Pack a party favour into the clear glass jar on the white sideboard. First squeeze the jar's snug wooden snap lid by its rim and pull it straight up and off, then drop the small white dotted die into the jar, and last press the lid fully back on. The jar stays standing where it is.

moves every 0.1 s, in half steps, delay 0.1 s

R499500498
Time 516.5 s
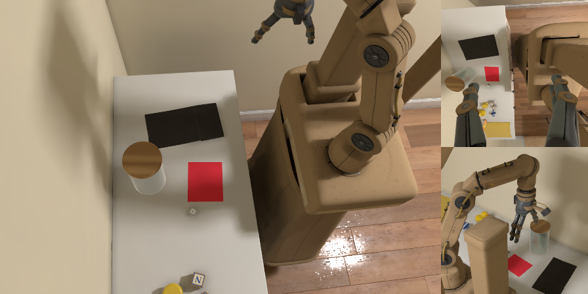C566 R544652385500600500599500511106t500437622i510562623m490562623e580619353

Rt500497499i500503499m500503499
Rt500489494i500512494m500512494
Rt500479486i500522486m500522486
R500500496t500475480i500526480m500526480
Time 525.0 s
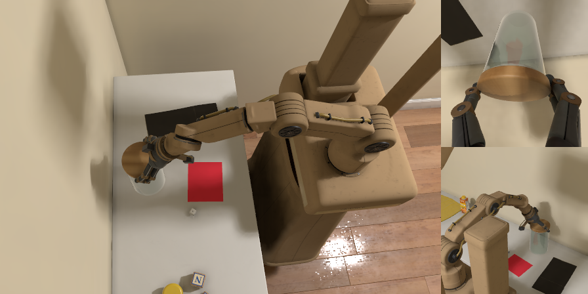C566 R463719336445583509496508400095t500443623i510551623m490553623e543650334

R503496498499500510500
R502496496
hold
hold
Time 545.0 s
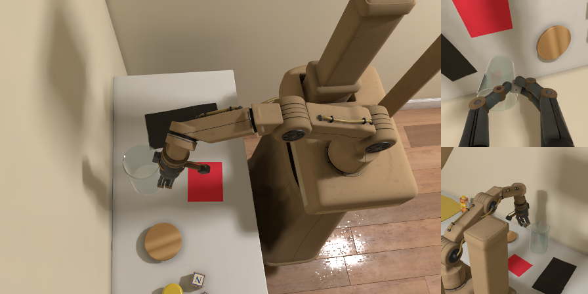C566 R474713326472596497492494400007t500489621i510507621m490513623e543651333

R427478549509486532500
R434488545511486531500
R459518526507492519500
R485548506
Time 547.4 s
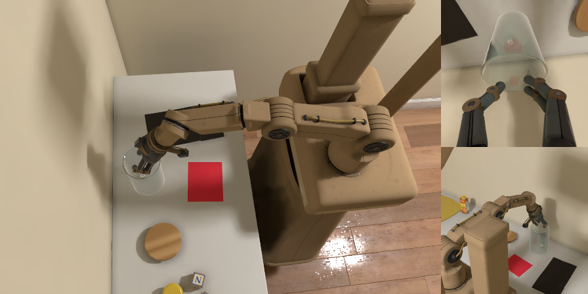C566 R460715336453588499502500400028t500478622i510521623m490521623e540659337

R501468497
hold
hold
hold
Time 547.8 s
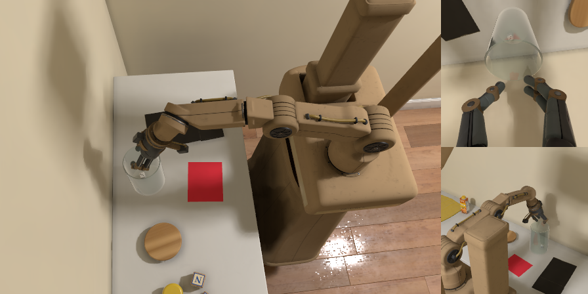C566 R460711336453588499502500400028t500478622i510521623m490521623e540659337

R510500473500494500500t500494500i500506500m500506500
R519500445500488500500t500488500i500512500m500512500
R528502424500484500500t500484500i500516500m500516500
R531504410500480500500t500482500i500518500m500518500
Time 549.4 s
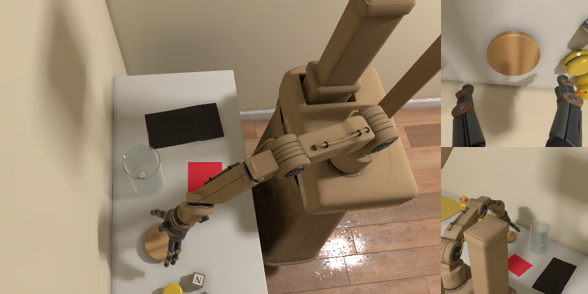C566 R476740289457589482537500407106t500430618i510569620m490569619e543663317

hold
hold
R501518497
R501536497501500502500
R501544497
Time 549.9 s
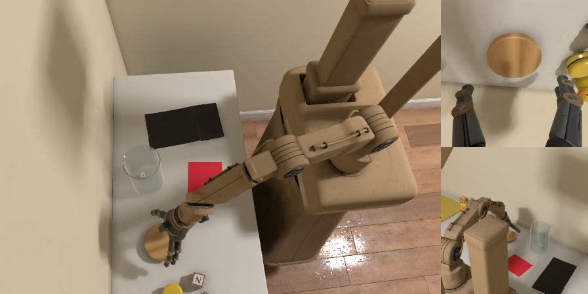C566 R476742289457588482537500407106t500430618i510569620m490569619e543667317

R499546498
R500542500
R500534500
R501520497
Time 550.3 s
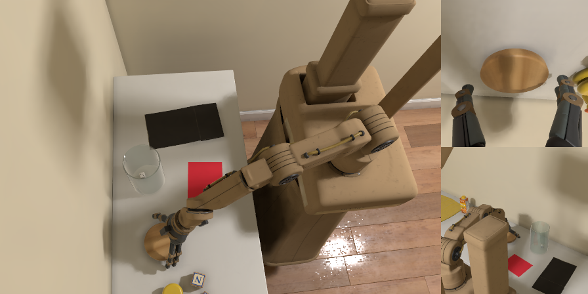C566 R476752290456588483538500407106t500430618i510569620m490569619e543676317

hold
hold
hold
Rt500506504i500493504m500495503
hold
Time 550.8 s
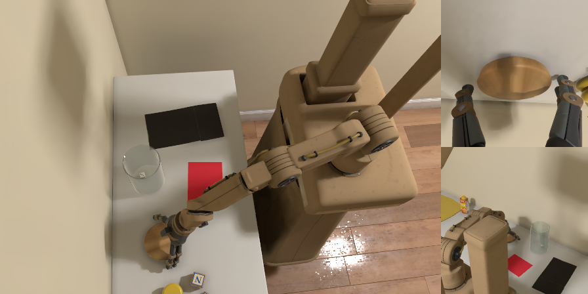C566 R475753289456588483538500407106t500430619i510568620m490569620e543677317

Rt500506503i500493503m500495503
Rt500506501i500492501m500495502
Rm500495501
Rt500502500i500496500m500495501
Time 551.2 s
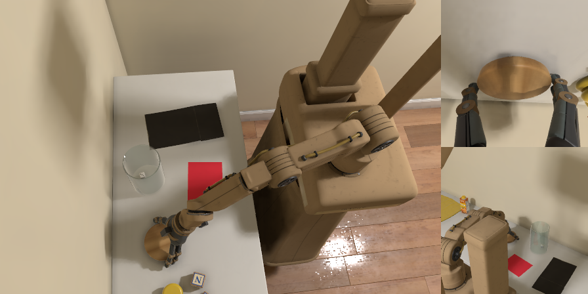C566 R475753289456588483538500407106t500439622i510558624m490562623e543677317

Rt500502500i500496499m500494500
Rt500505500i500496500m500495500
Ri500496500m500495500
Rt500499500i500501500m500495500
Rt500501500i500498500m500499500
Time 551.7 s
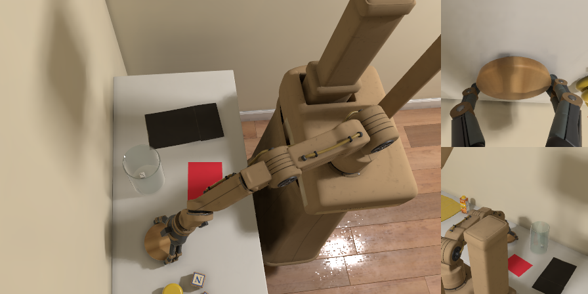C566 R475753289456588483537500407100t500441622i510556623m490555623e543677317

Rt500509503i500493502m500495502
Rt500519504i500486503m500490503
Rt500523504i500483503m500484503
Ri500482502
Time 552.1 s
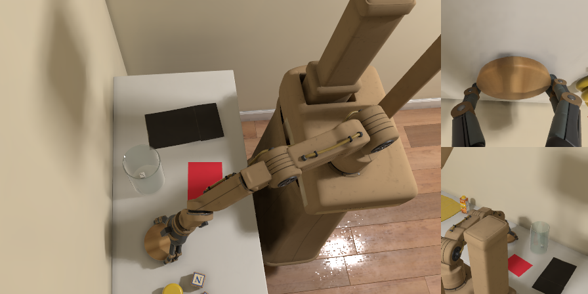C566 R475753289456588483538500407097t500443623i510555623m490554624e543676317

Rm500484502
hold
hold
R500484500
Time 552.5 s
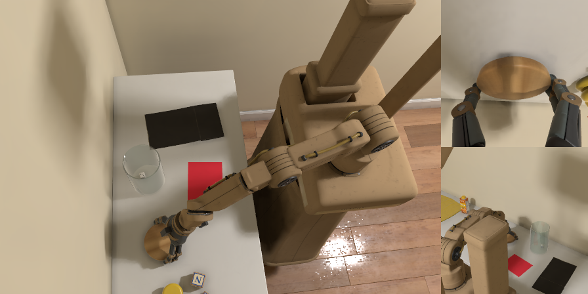C566 R476753289456588483537500407097t500443623i510554623m490554624e543676316

R500468500
R502466499
R502470499
R502482499
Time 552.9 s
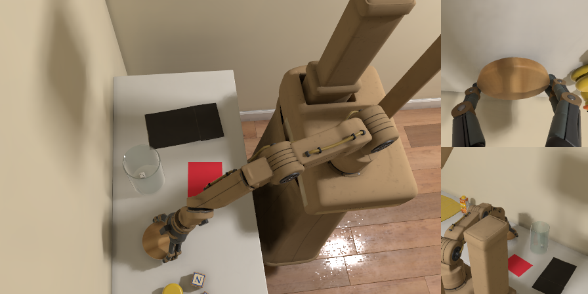C566 R475747290456588482538500407097t500443623i510554623m490554624e543669317

hold
hold
R501474497
R501446497
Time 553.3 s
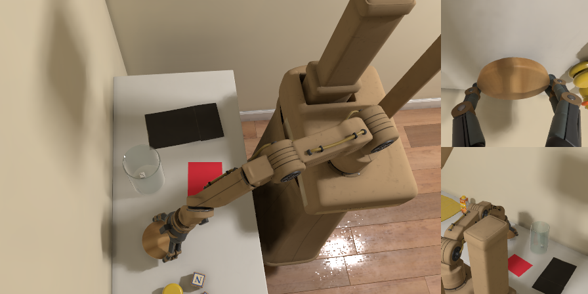C566 R475744289456588483537500407097t500443623i510554623m490554624e543667317

R502424499
R501410502
R498404513500502500500
R492408526500506500500
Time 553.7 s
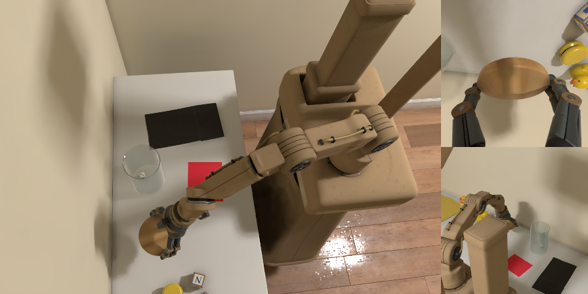C566 R475725291456588483537500407097t500443623i510554623m490554624e546653318

R484424548500512500500
R479442568499516498500
R475464581499520498500
R472480588500522500500
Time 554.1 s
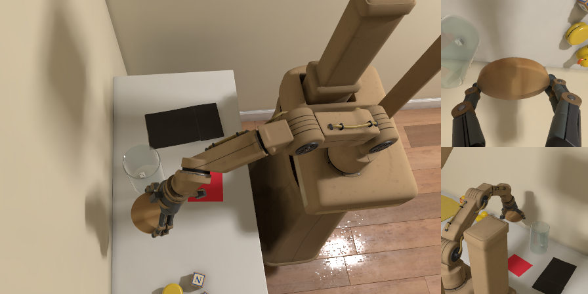C566 R471712305455588487526499403097t500443623i510554623m490554624e546647325

R471488590500522500500
R471490590500522500500
R471492590500522500500
R473494585500520500500
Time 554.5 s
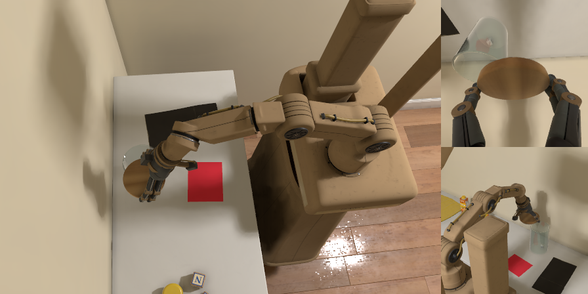C566 R464709326454588493510497401097t500443623i510554623m490554624e543650334

R480504562502514499500
R490516536503508501500
R496514514501506502500
hold
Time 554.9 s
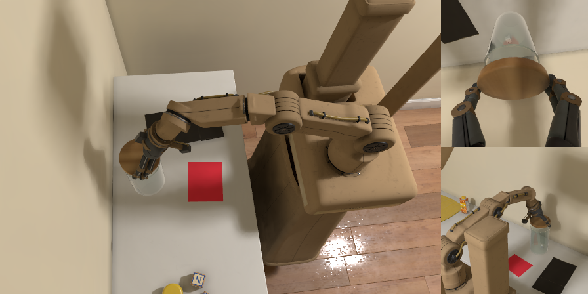C566 R462711336454589497502498400097t500443623i510554623m490554624e541655338

hold
hold
R501510497502500499500
R501520497501500497500
R502520496
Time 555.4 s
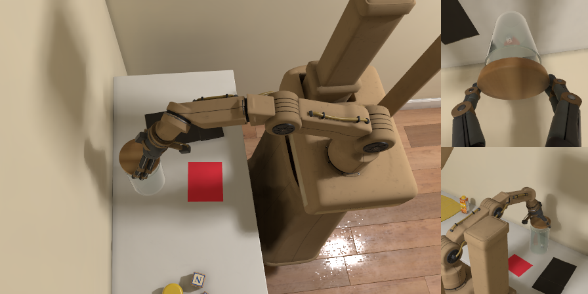C566 R462713336454589498502498400097t500443623i510554623m490554624e541657337

R501516497
R501514497
R502512499
R502506499
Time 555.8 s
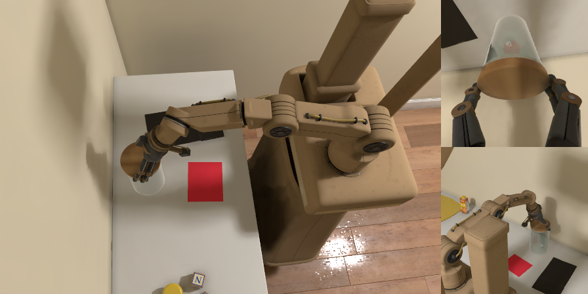C566 R462717335455589497502498400097t500443623i510554623m490554624e540659337

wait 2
Rt500532502i500475502m500477502
R501500497t500537500i500471501m500473501
R501504497t500538500i500470501m500471501
R502506499
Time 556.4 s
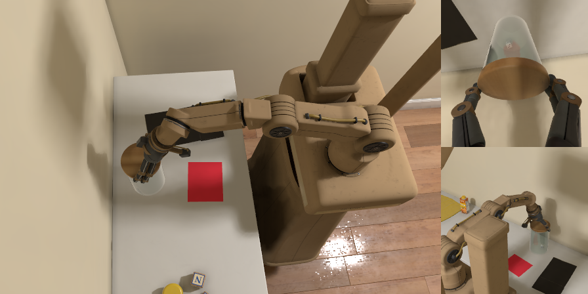C566 R461718335454589497502498400096t500444623i510554623m490554624e540659337

R501508497i500469501
R501510497
R501512497
R501514497
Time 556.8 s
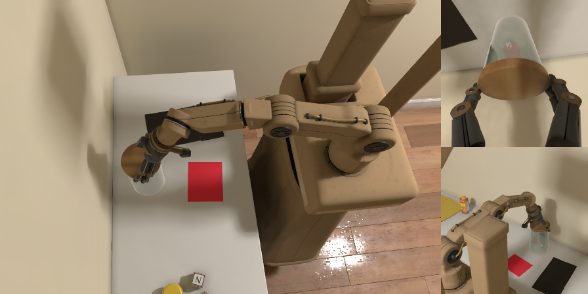C566 R462718335454589498502498400096t500444623i510554623m490554624e540659337

R501516497
hold
R501510497
R501506497
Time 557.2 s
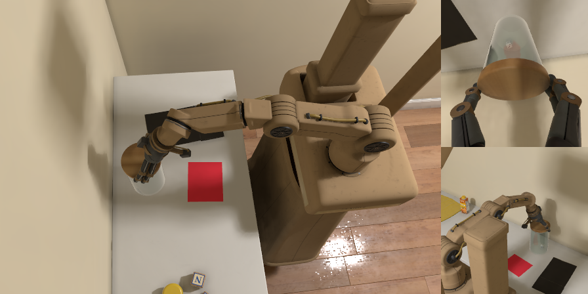C566 R462718336454589498502498400096t500443623i510554623m490554624e540659337

R501502497
R501498497
R501498497
R501498497
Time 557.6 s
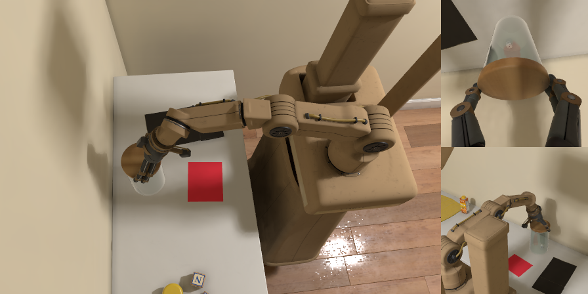C566 R462718335455589498502498400096t500443623i510554623m490554624e540659337

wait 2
Rt500519503i500485502m500485502
Rt500499500i500500501m500500501
Ri500501500m500501500
Rt500499500i500501500m500501500
Rt500499500i500502500m500502500
Rt500498500i500502500m500502500
Rt500493499i500508499m500508498
Rt500490497i500511497m500512496
Rm500510497
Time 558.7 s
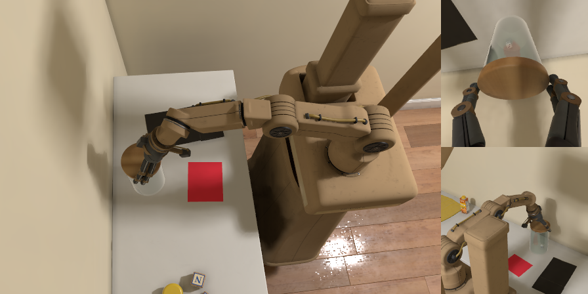C566 R462718335454589497502498400106t500436622i510561623m490561623e540659337

Rt500496498
Rt500499499m500502499
hold
Ri500501499
hold
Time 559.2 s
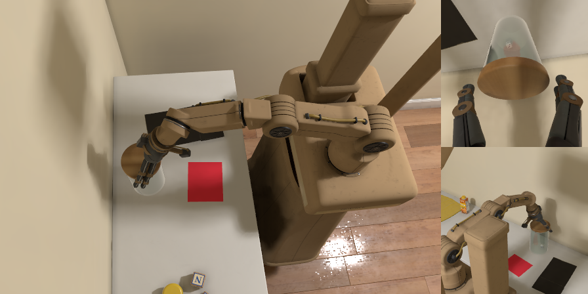C566 R462718335455589497502498400106t500430619i510568620m490569620e540659337

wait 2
R506488499
R513470499
R521450500
R525436499
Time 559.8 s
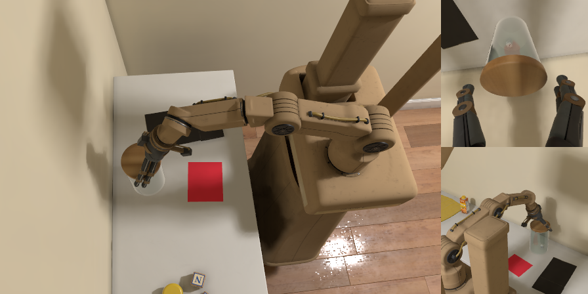C566 R463713336454589497502498400106t500430619i510568620m490569620e543651337

R528432500
R528430500
R525438499
R520452498
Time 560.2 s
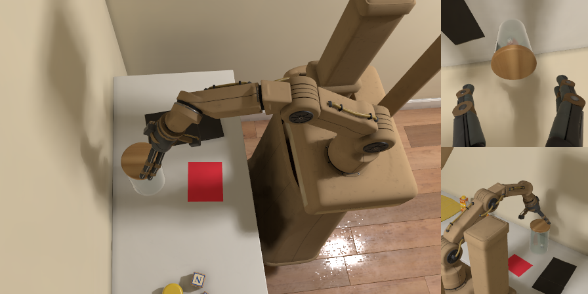C566 R469698336454589497502498400106t500430619i510568620m490569620e549640338

R512468497
R506486499502498499500
hold
R499500498500500500500
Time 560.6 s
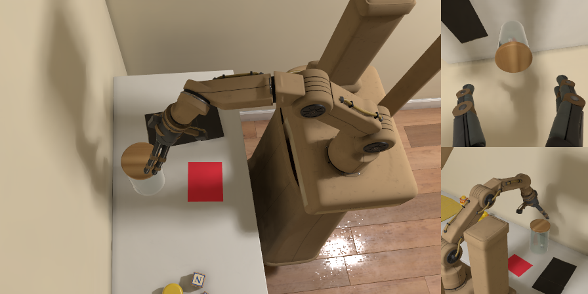C566 R471692336455589498502498400106t500430619i510568620m490569620e550637338

hold
R501500497
hold
hold
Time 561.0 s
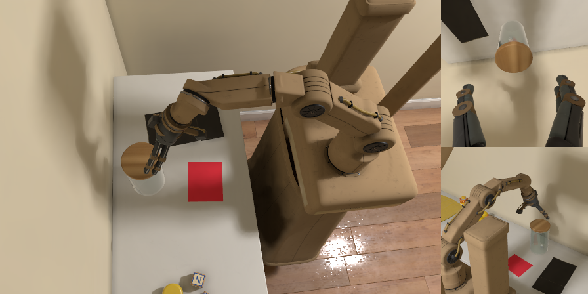C566 R471693336455589497502498400106t500430619i510568620m490569620e550637338

hold
hold
hold
hold
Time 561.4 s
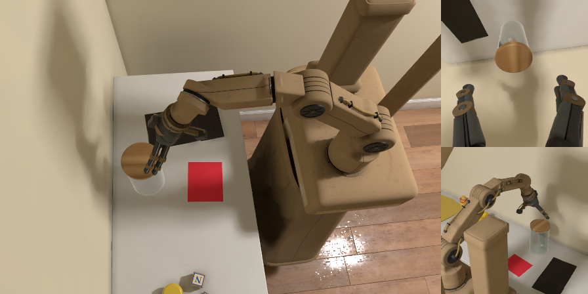C566 R471693336455589497502498400106t500430619i510568620m490569620e550637338

done
